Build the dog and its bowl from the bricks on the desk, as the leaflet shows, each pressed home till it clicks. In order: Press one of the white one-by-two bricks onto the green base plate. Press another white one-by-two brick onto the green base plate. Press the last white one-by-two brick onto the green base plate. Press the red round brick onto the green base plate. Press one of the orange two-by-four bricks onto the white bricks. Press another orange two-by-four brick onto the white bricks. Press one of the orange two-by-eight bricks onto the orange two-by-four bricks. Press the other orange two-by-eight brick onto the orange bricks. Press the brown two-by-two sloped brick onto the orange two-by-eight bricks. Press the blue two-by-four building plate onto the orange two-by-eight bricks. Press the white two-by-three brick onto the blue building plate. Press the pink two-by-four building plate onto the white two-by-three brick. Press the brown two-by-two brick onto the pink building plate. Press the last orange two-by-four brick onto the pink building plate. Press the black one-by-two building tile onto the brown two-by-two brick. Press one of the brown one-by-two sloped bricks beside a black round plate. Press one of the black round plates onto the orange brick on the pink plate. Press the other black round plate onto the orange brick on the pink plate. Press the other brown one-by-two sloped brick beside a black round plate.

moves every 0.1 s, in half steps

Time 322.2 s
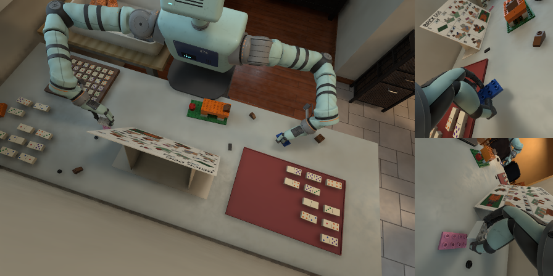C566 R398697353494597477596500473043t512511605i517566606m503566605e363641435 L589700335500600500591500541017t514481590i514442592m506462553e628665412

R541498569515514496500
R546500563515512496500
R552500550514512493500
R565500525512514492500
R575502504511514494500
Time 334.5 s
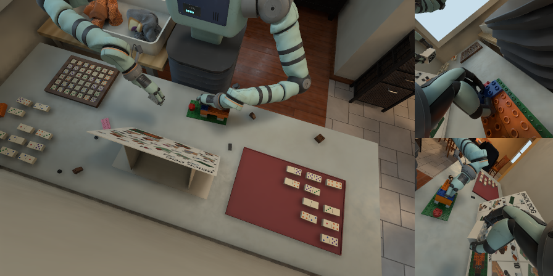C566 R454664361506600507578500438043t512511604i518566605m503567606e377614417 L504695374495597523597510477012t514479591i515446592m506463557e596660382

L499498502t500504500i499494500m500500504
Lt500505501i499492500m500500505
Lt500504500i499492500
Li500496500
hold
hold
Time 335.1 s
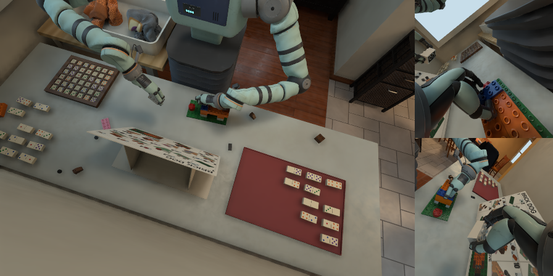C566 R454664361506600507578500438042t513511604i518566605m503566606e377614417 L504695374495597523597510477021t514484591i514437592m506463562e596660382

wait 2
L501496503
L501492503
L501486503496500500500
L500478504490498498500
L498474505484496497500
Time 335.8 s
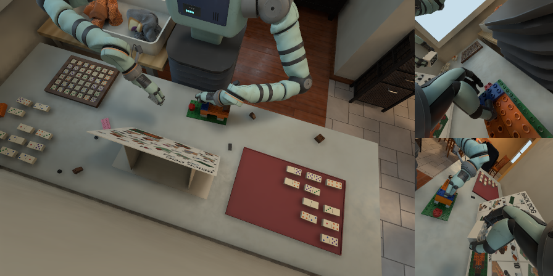C566 R454664361506600507578500438042t513511604i518566605m503566606e377614417 L504692375496598518597508477021t514484591i514437592m506463562e596659381

L497476507474496495500
L497478507472496494500
L498482505480498495500
L499490502488498497500
L501496503
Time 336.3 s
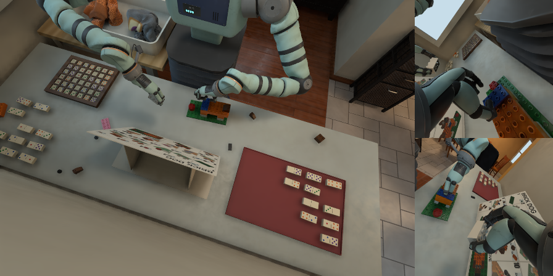C566 R454664361506600507578500438042t513511604i518566605m503566606e377614417 L503688375500600500598500480021t514484591i514437592m506463562e596659380

L501496503
Rm501493498
hold
hold
hold
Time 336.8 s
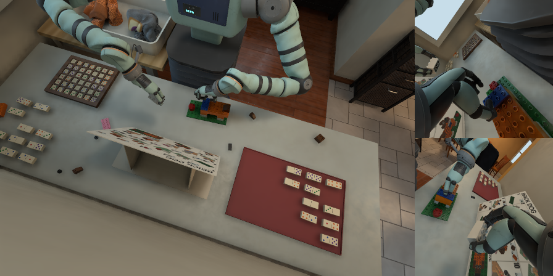C566 R454664361506600507578500438042t513511604i518566605m504566606e377614417 L503688375500600500598500479021t514484591i514437592m506463562e596659380

L501500503
L503500503
hold
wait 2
Lt500501502i499498503m500501502
Lt500506509i500491510m499498515
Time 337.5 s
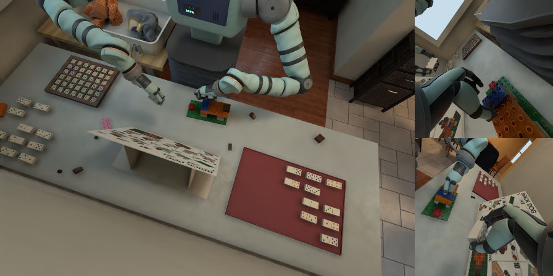C566 R454664361506600507578500438042t513511604i518566605m504566606e377614417 L504688375500600500598500479023t514485592i513435594m505464564e596659380

Lt501516513i502482513m498484533
Lt500523510i503481509m498456538
Lt500519504i504485502m499454527
Lt499510500
Lt499504499m500482500
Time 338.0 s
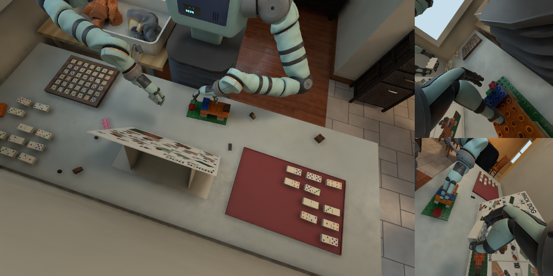C566 R454664361506600507578500438042t513511604i518566605m504566606e377614417 L504688375500600500598500479081t514509604i517412604m503417607e596659380

hold
Lt499498501i500501501m500499499
Lt499495501i500505501m500504500
Li500506501m500505500
Rt500517498m500494499 L499498502t500496500i500506500m500505500
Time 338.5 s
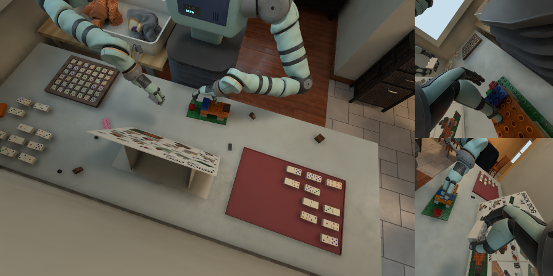C566 R454664361506600507578500438042t513511604i518566605m504566606e377614417 L504688375500600500598500479078t512506604i517416605m503415605e596659380

Lt500497500i500505500m500505500
Li500504500m500505500
Li500505500m500505500
Lt500499500i500505500m500505500
Lt500499499i500504500m500505500
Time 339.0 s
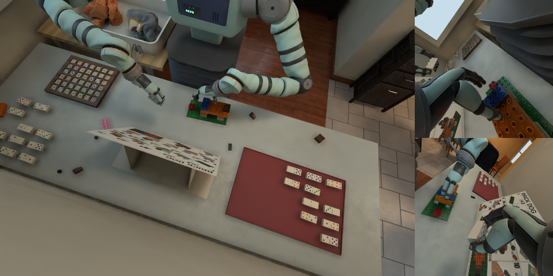C566 R454664361506600507578500438043t513511605i518566605m504566606e377614417 L504688375500600500598500479066t513502605i517425605m503423605e596659380

Lt500497500i500505500m500505500
Lt500497500i500505500m500505500
Lt500496500i500505500m500505500
Li500505500m500505500
Lt500497500i501505500m500505500
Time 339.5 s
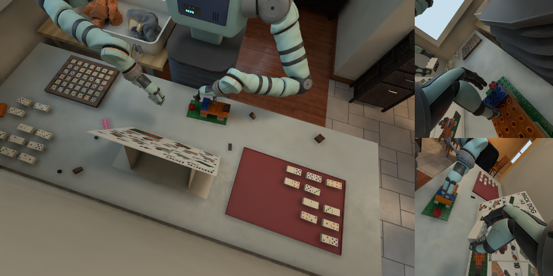C566 R454664361506600507578500438043t513511605i518566605m504566606e377614417 L504688375500600500598500479053t513497605i517432605m503431605e596659380

Lt500497500i501505500m500505500
Lt500497500i500505500m500505500
Lt500497500i500505500m500505500
Lt500496500i500505500m500505500
Li500505500m500505500
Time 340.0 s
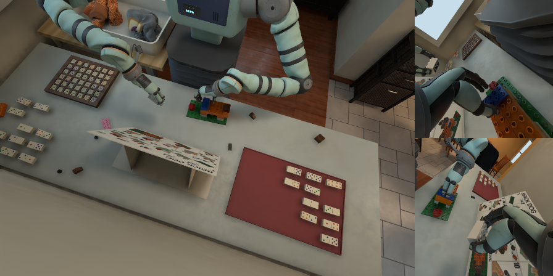C566 R454664361506600507578500438043t513511605i518566605m504566606e377614417 L504688375500600500598500479041t513493605i518440605m504439605e596659380

Lt500496500i500505500m500505500
Lt500496500i500505500m500505500
Lt500495500i500505500m500505500
Lt500495500i500506500m500505500
Lt500494500i500506500m500505500
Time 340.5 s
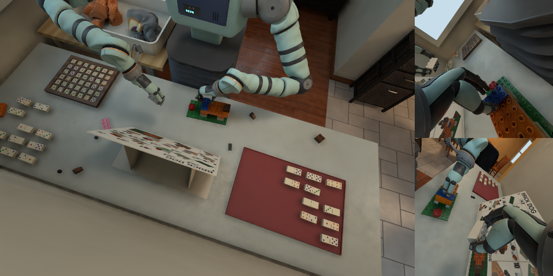C566 R454664361506600507578500438043t513511605i518566605m504566606e377614417 L504688375500600500598500479027t513487605i518448606m504447605e596659380

Lt500494500i500506500m500505500
Lt500493500i500506500m500506500
Lt500493500i500506500m500506500
Lt500493500i500506500m500506500
Lt500493499m500506499
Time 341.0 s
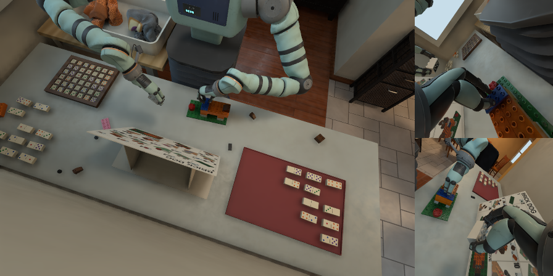C566 R454664361506600507578500438043t513511605i518566605m504566606e377614417 L504688375500600500598500479008t513477605i518456606m504455606e596659380

Lt500493499
Lt500494500m500502500
Lt500495500
Lt500495500
Lt500495500
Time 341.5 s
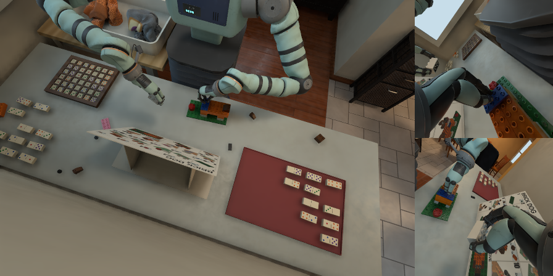C566 R454664361506600507578500438043t513511605i518566605m504566606e377614417 L504688375500600500598500479000t513470605i518460605m504458605e596659380

Lt500495500
L500498500t500495500
Lt500495498i500502499m500502499
Rt502518497 L499496502t501493497i499504498
Lt501491496i499505498m500503498
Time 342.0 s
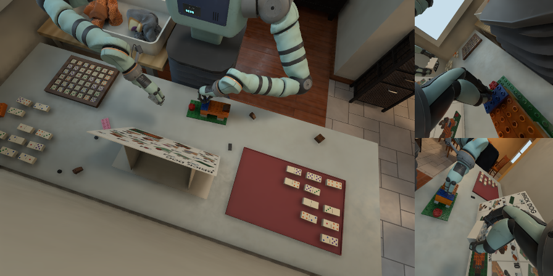C566 R454664361506600507578500438043t513511605i518566605m504566606e377614417 L503688375500600500598500479000t512467605i518460605m504459605e596659380

L499498502t502485495i499508497m500504498
L499500502
L502502501t503486495
L502502501t502491497i499504498m501501499
L501502503t502493498i499503499
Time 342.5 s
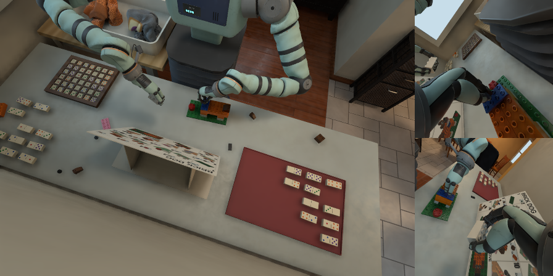C566 R454664361506600507578500438042t513511604i518566605m504566606e377614417 L503689375500600500598500479000t511465604i518460605m504460605e596659380

L501502503t502492497i499504498
Lt503489496i499506498m500503499
L500500500t503487495i499508497
L499502502m500504498
Lt502488495
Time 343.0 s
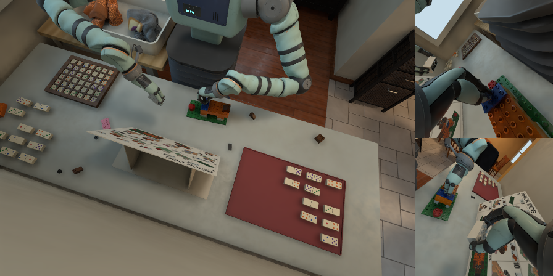C566 R454664361506600507578500438042t513511604i518566605m504566606e377614417 L503690375500600500598500479000t512464604i517459605m504460605e596659381

L501500503t502489496i500507497m500503498
L501500503
L502502501i499507497
Lt502492497i499504498m500501499
L499500502m500502499
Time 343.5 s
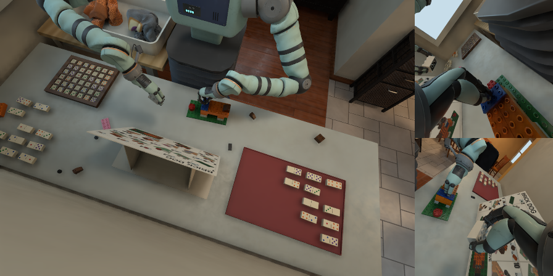C566 R454664361506600507578500438042t513511604i518566605m504566606e377614417 L503691375500600500598500479000t511465604i517461604m503459604e596660381

L499502502t503489496i500506498
Rt500517497 L502504501t503487495i499506497m501503499
L502506501t503490496i499504498m501502499
Lt503490496m500502499
L503508499t503487495i500506497m500503498
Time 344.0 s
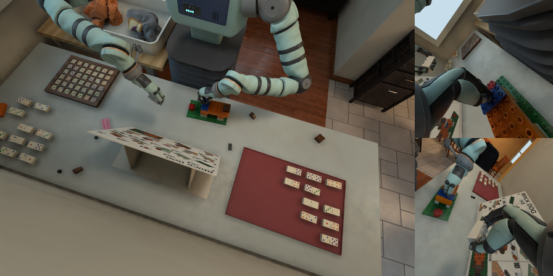C566 R454664361506600507578500438042t513511604i518566605m504566606e377614417 L503691375499600500598501479000t511465604i517461604m504460604e596660381

L503510499
L503512499
L504512502m500503499
L504512502
L505514502
L505514502
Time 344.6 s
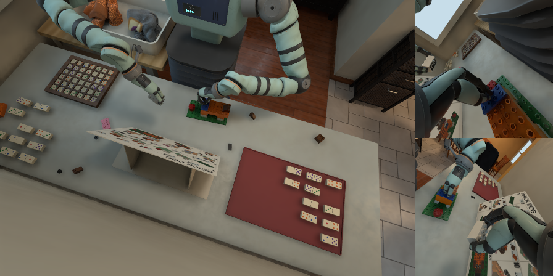C566 R454664361506600507578500438042t513511604i518566605m504566606e377614417 L503691375499600500598501479000t511464604i518462604m503460604e596660382

L505516502
L505518502
hold
L506520501
L506522501
L502498501500500500500
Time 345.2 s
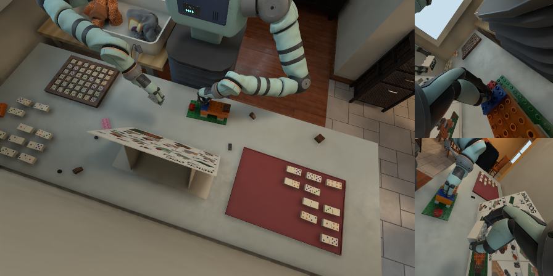C566 R454664361506600507578500438042t513511604i518566605m504566606e377614417 L503692375499600500598501480000t511464604i518462604m503461604e596660382

L504498500
hold
hold
Li498507497
hold
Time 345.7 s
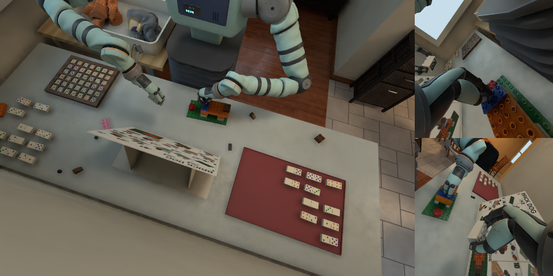C566 R454664361506600507578500438042t513511604i518566605m504566606e377614417 L503691375499600500598501480000t511463603i519460604m503460605e596660381

hold
L504500502
hold
L503500503
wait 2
L502498501
L502494501
